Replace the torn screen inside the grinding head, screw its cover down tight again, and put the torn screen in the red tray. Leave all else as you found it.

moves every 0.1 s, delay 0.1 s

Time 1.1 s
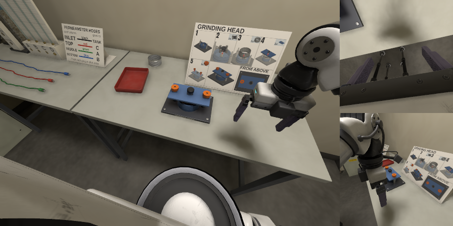C551 R565579310500600500596500473110e595561236

hold
B500501500
B501504499
B501508498
B502513497
B503517497
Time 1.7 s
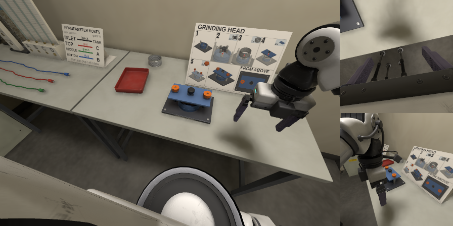C551 R565579310500600500596500473110e595561236

B504521496
B504524495
B505528494
B506531494
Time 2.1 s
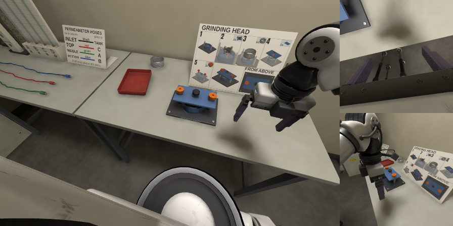C551 R565579310500600500596500473110e595561236

B506534493
B506536492
B507539492
B508541492
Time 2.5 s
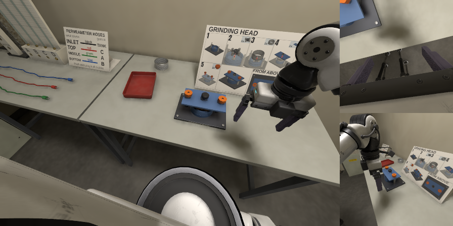C551 R565579310500600500596500473110e595561236

B508543491
B508544490
B508545490
B508545491
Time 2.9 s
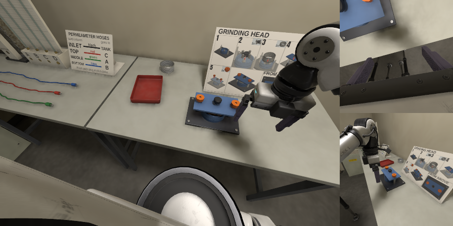C551 R565579310500600500596500473110e595561236

B508546491
B508545491
B508545491
B508544491
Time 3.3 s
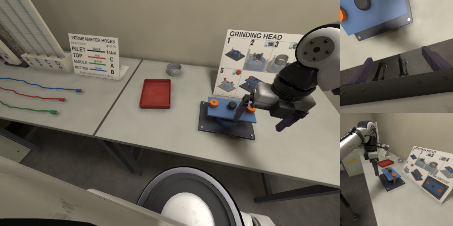C551 R565579310500600500596500473110e595561236

B508542491
B507540491
B507538492
B506536492
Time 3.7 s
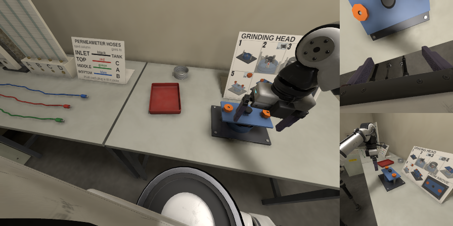C551 R565579310500600500596500473110e595561236

B506533493
B505530494
B505526495
B504523495
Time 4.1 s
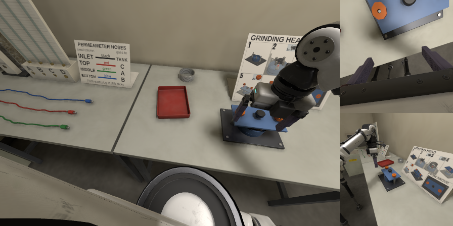C551 R565579310500600500596500473110e595561236

B503519496
B503515497
B502511498
B501507498
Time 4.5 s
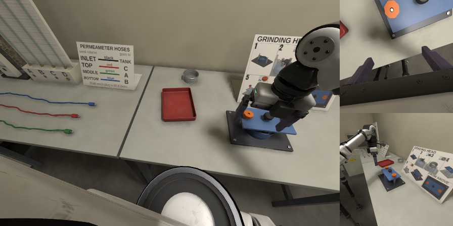C551 R565579310500600500596500473110e595561236

hold
hold
hold
hold
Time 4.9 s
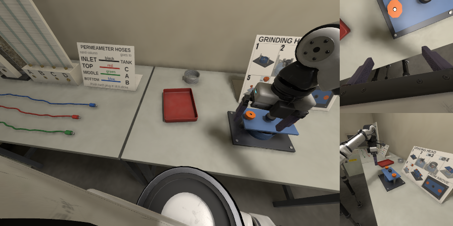C551 R565579310500600500596500473110e595561236

hold
R503500505500511500460e496481492
R507500510500524500460e489458485
R510501516500538500460e483442487
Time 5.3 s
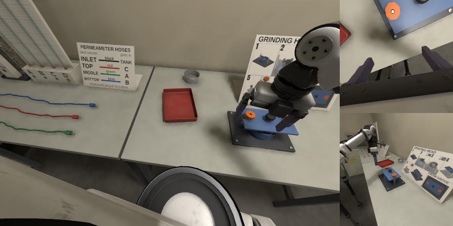C551 R566579312500600500593500463110e594559235

R511502521500547500500e486452498
R512502524501552500460e490465508
R511502524501553500463e493474512
R511501523501553500500e499489518
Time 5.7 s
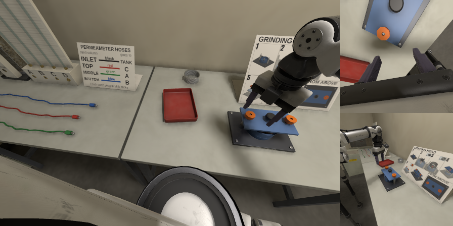C551 R570580321500600500548500413065e589539233

R511502523500552500500e502495520
R509509520500552500500e505504518
R506513515500550499500e503503512
R503515508501542499500
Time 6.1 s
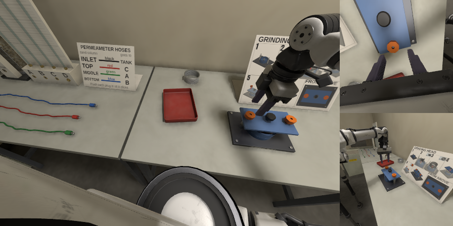C551 R574582330500600499475499403050e589536241

R501513503501532499500e501502500
R500508500500518500500e502504499
Re502504500
hold
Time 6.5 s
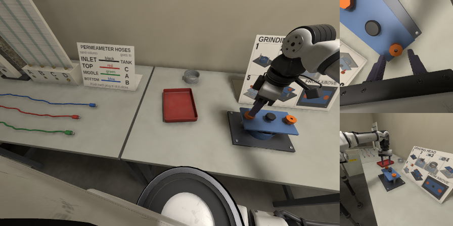C551 R575587332500600500440500420050e589537243

hold
R500504499500502500500
R500510500500504500500
R500518501500507500500
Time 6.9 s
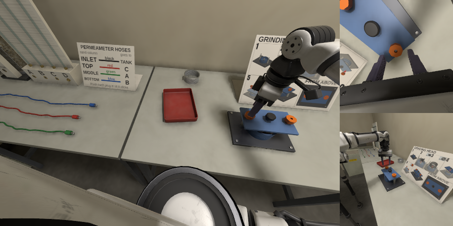C551 R575588331500600500438500421050e590537243

R500523502500509500500
R500520501500508500500
R500513501500506500500
R500507500
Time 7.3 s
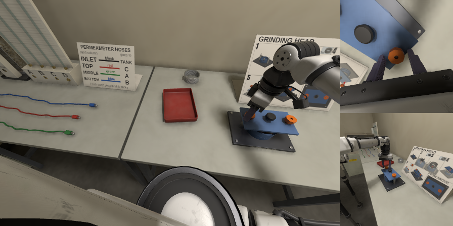C551 R575596332500600499430500429050e591540243

hold
R500500500
R500499500501500500460
R500499500500500500460
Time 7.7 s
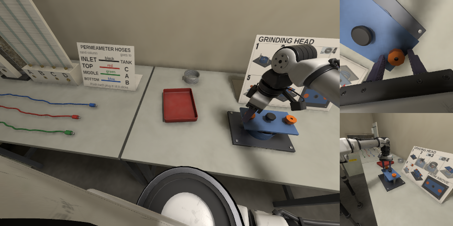C551 R575597332500600500429500430050e591541243

R500500500500500500460
hold
R500500500500500500461
hold
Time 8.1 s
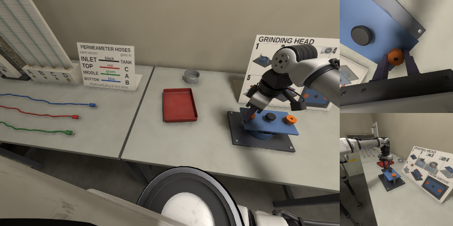C551 R575597332500600500429500430032e591541243

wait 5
R500500500500486500500e500500499
R500499499500470500500
R501499499500456500500
R501499499500447500500e506518501
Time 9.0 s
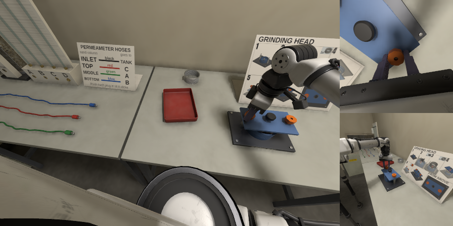C551 R574597332500600500444500417032e591541243

R501499499500442500500
R501500500500441500500
R502500500500442500500e505518503
R502500501500442500500
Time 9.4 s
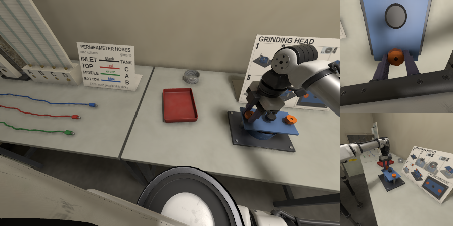C551 R574597331500600500521500402032e594550244

R502500502501441500500e501504500
R502500502501441500500e499497500
R501499502501441500500
R500499503500441500500e500498501
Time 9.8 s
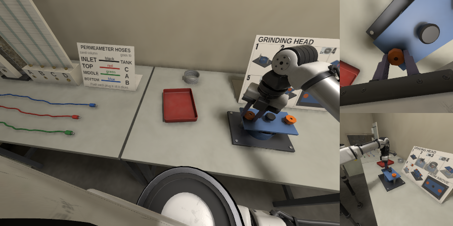C551 R575597330500600500587500452032e595553244

R500499503500441500500e499494501
R500499503501441500500
R499499503501441501500e500500500
R498499503501441501500e499496501
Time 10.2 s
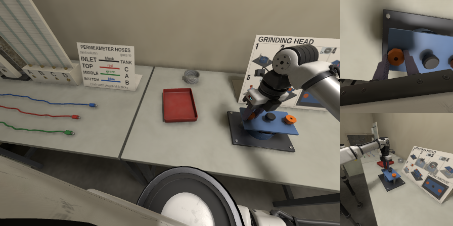C551 R576597330500600500594500534032e595554244

R498499503501441501500e501503501
R497500502501441501500e500500500
R496499502500441501500e500499501
R496499501500441501500e500501503
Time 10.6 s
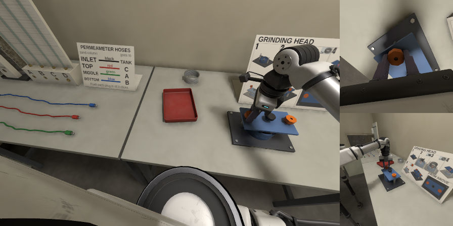C551 R576597330500600500537500593032e595554244

R496499501500441501500e500499500
R496500500500441501500e500500501
R496499500500441501500e499496500
R496499500500442501500e500499499
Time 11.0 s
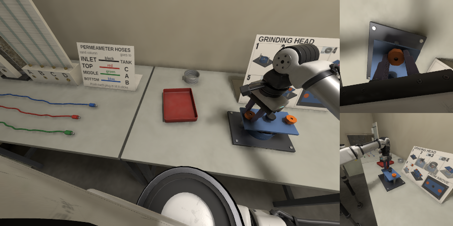C551 R576597331500600500454501589032e595553244

R496499499500450501500e501504501
R496499499500461501514e502508501
R497499499500477501500
hold
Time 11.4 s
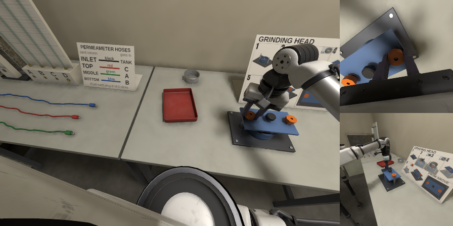C551 R576597332501600500407501537032e595554245

hold
hold
hold
hold
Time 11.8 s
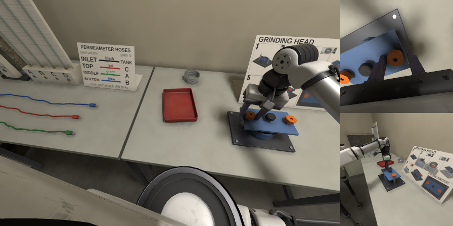C551 R575597332500600500405500530046e595555245

hold
R500500500500514500500
R500500500500530500500e498491497
R501500500500544500500
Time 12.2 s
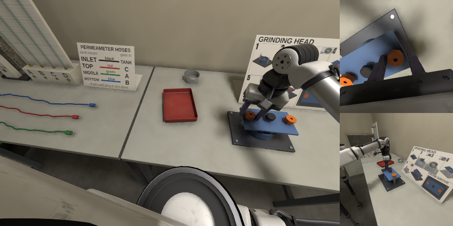C551 R575597332500600500410500543046e595555245

R501499500500553500500e495481497
R500500500500558500500
R500500499500559500500e494480497
R500500499500558500500
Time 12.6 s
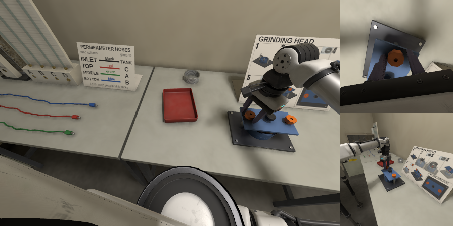C551 R576596331500600500465500594046e593548243

R501500499500558500500e493480497
R500499500500559500500e497491499
R500499500500559500500
R500500501500558500500e500499500
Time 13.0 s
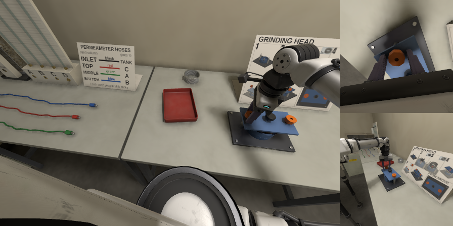C551 R576596331500600500548500588046e591541242

R500500500500558500500e500501500
R500500500500559500500e501503500
R500500500500559500500e501502500
R500500500500558500500
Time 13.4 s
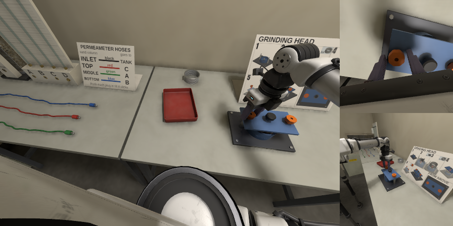C551 R575596330500600500598500522046e591541242

R500500500500558500500e500500500
R500499500500559500500
R499499500501559500500e501503500
R499500500500558500500
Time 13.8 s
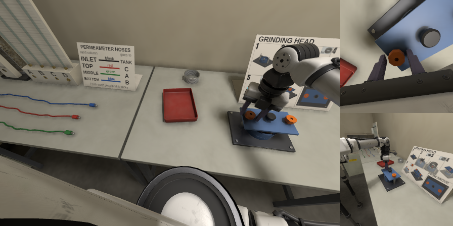C551 R575596331501600500581500441046e591540242

R500501500500558501500e502505500
R501500500500559500500
R500500500500559500500e500501499
R500499500500558500500e500501500
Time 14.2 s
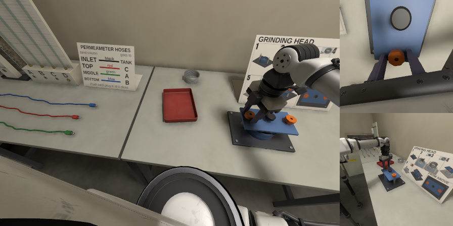C551 R575596331500600500509500400046e591541242

R501500500500557500500
R501500500500549500500e499497499
R500500499500538500460e501503499
R500500500500522500460
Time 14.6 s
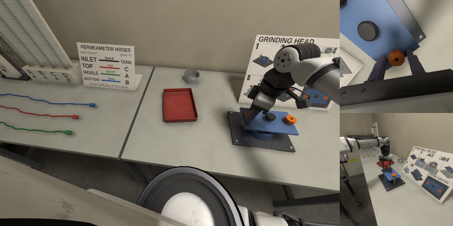C551 R575596331500600500438500421046e591540242

R500500500500508500460
hold
R500500500500500500466
hold
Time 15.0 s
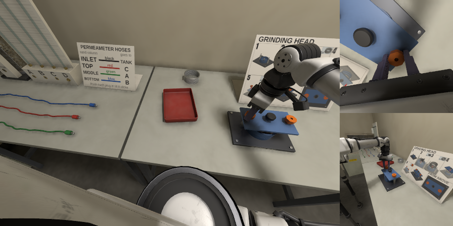C551 R575596331500600500428500430032e591541242

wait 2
R500500500500485500500
R500500499500470500500
R500500500500456500500
R499500500500447500500e506519502
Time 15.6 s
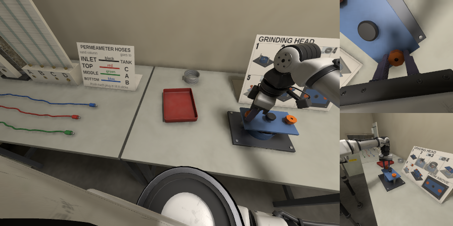C551 R575596331500600500451500413032e592543242

R499500500501442500500
R499500500500441500500e505518502
R499500499500441500500
R499499499500442500500e501503499
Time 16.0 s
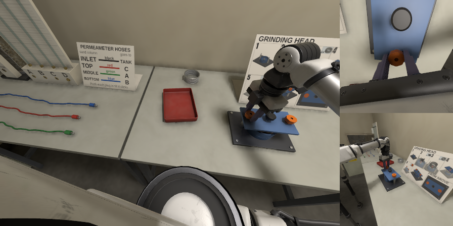C551 R575596331501600500532500405032e594551244

R499500499500442500500e499496499
R499500499500441500500
R499500499500441500500e500500498
R499500499499441500500e499496500
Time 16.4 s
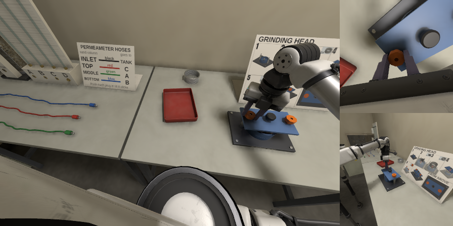C551 R575596331500600501592500461032e595553244

R499500499499441500500e499496501
R499500499499441500500e499496501
R499500499500442500500e500501501
R500500499500442500500e500500500
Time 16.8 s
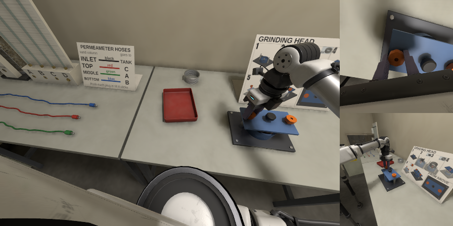C551 R575596331500600501590500544032e594552244

R500500499500441500500e499497500
R500500500500441500500
R500500500500441500500e499497501
R500500500500442500500e499496501
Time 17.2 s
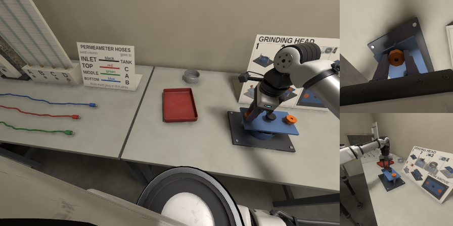C551 R576596331499600500526500597032e595553244

R500500500500442500500e501504502
R500500500500441500500e500500501
R500500501500441500500e500499501
R500500501500443500500e501504502
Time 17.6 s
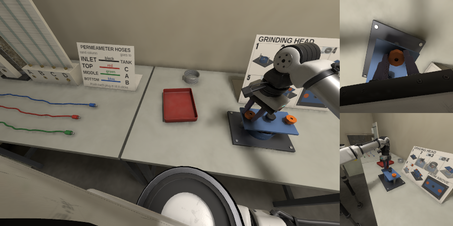C551 R576596331500600500444500583032e595553244

R500500501500451500500e499496500
R500500501500462500514e499494498
R500501501500478500500
hold
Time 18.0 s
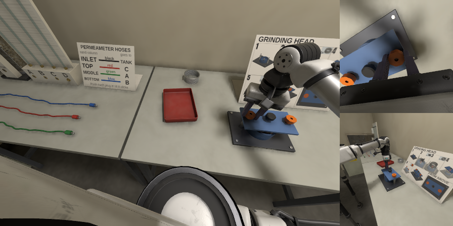C551 R576596332500600499406500533034e594552244

hold
R500499499500502500500
R500499499500514500500
R500500500500529500500e497489498
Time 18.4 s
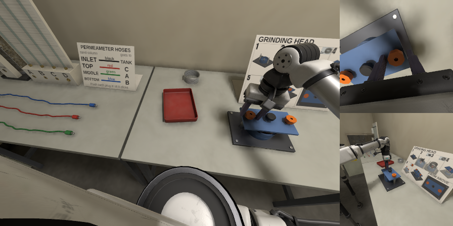C551 R576596332500600499406500533046e595553244

R500500500500544500500
R500500500500553499500e495482496
R500500500500557500500e494480496
R500500500500558500500
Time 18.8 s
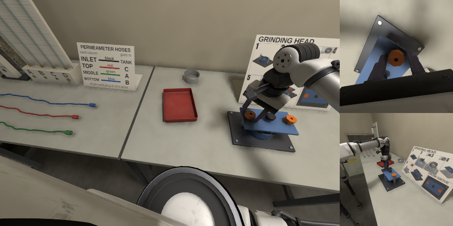C551 R576596331500600500446500584046e593547243

R501500500500559500500e494483497
R500500500500559500500e498494499
R500500499500559500500
R500500500500558500500e501503500
